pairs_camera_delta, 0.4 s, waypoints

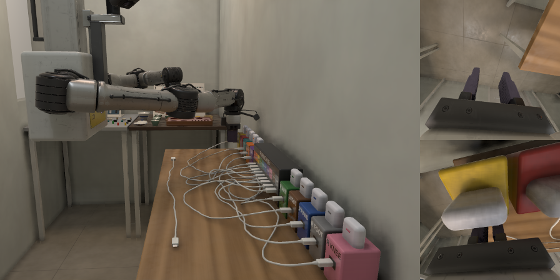R 93 -5 1392, -1 98 21, 8 21 -98, 12. L -161 -122 1522, 4 98 21, 8 21 -97, 40. Base. Camera 333, 1 -98 -21

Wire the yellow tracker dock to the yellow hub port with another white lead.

R: position x=+0 y=+0 z=+0 rotation rx=+0.0 ry=+0.2 rz=-0.1 grip=+15 | L: position x=+1 y=+3 z=-7 rotation rx=+0.0 ry=-4.8 rz=-1.0 | base forward=+0 left=+0 turn_left=+0.0
